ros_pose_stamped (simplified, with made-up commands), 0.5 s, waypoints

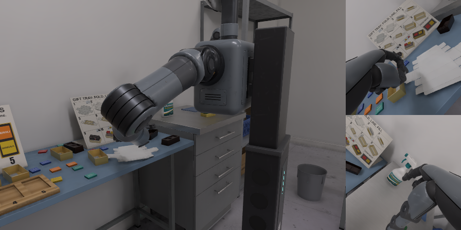R 392 -464 1211, 0 0 -100, 100 0 0, 71, tips 17 -13 122, 29 105 124, 6 44 75, -13 40 67. L 451 171 890, 32 -14 -94, -84 41 -35, 0, tips 35 -77 95, 30 -110 120, 6 -40 64, -13 -37 59. Base. Camera -266 852 1229, 54 -81 -21, -83 -55 -2
right_pose: {position: {x: 0.3916, y: -0.4643, z: 1.2111}, orientation: {x: -0.707, y: -0.707, z: 0.000, w: 0.000}}
right_gripper: {position: 0.0708}
right_thumb: {thumb_x: 0.0168, thumb_y: -0.0130, thumb_z: 0.1218}
right_index: {index_x: 0.0290, index_y: 0.1049, index_z: 0.1235}
right_middle: {middle_x: 0.0056, middle_y: 0.0436, middle_z: 0.0746}
right_ring: {ring_x: -0.0131, ring_y: 0.0401, ring_z: 0.0670}
left_pose: {position: {x: 0.4508, y: 0.1705, z: 0.8904}, orientation: {x: -0.525, y: 0.833, z: -0.147, w: 0.099}}
left_gripper: {position: 0.0000}
left_thumb: {thumb_x: 0.0352, thumb_y: -0.0771, thumb_z: 0.0946}
left_index: {index_x: 0.0295, index_y: -0.1099, index_z: 0.1203}
left_middle: {middle_x: 0.0056, middle_y: -0.0403, middle_z: 0.0644}
left_ring: {ring_x: -0.0130, ring_y: -0.0374, ring_z: 0.0594}
base: {forward: 0.0000, left: 0.0000, turn_left: 0.000}

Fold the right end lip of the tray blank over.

right_pose: {position: {x: 0.5137, y: -0.3713, z: 1.0959}, orientation: {x: -0.668, y: -0.739, z: -0.049, w: 0.072}}
right_gripper: {position: 0.0710}
right_thumb: {thumb_x: 0.0168, thumb_y: -0.0126, thumb_z: 0.1220}
right_index: {index_x: 0.0291, index_y: 0.1050, index_z: 0.1235}
right_middle: {middle_x: 0.0056, middle_y: 0.0436, middle_z: 0.0745}
right_ring: {ring_x: -0.0130, ring_y: 0.0403, ring_z: 0.0671}
left_pose: {position: {x: 0.4512, y: 0.1703, z: 0.8905}, orientation: {x: -0.524, y: 0.833, z: -0.147, w: 0.099}}
left_thumb: {thumb_x: 0.0353, thumb_y: -0.0772, thumb_z: 0.0947}
left_index: {index_x: 0.0299, index_y: -0.1097, index_z: 0.1204}
left_middle: {middle_x: 0.0056, middle_y: -0.0403, middle_z: 0.0643}
left_ring: {ring_x: -0.0128, ring_y: -0.0374, ring_z: 0.0594}
